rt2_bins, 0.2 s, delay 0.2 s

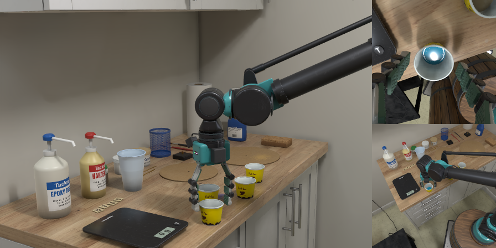R 400 425 56, 0 0 -100, 19 -98 0, 80. Camera -757 766 525, 95 -23 -21, -24 -97 -2

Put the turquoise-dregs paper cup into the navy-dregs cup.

0 128 128 128 128 128 128 132
